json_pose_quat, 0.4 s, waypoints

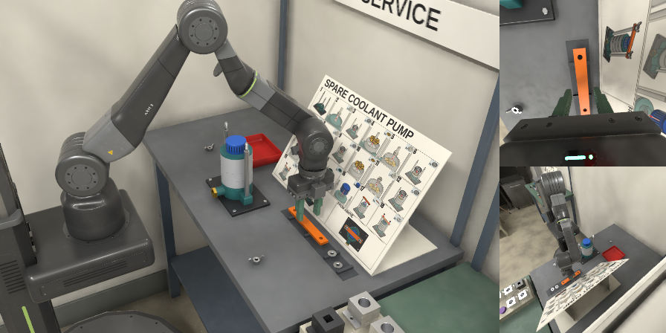R 561 -222 53, 0 0 -100, 100 0 0, 42. Base. Camera -43 -1059 873, 38 74 -55, 89 -46 0
{"arm": {"position": [0.561, -0.222, 0.053], "rotation": [0.001, -0.708, -0.706, 0.000], "gripper": 0.042}, "base": [0.000, 0.000, 0.000]}

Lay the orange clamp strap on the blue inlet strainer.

{"arm": {"position": [0.560, -0.222, 0.023]}}
